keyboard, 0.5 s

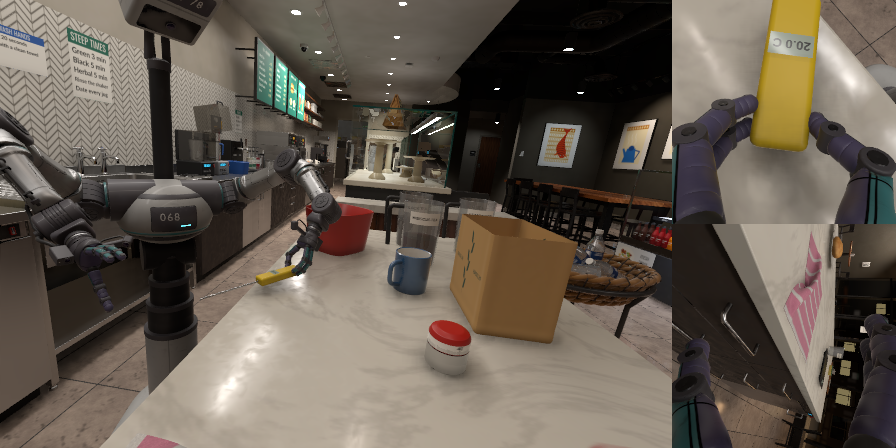R -325 216 435, 79 37 -49, 32 -93 -20, 83, tips 0 -50 96, 8 49 97, -8 49 97. L -82 268 674, -41 77 -49, -68 10 72, 26, tips 0 17 94, 8 -20 96, -8 -20 96. Camera 1176, 2 22 97, 100 -8 0

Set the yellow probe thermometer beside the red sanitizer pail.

L> a6 r16 s42 k7 q5 l17 x15 thumb 0 -5 -6 index 0 4 -4 middle 0 5 -3
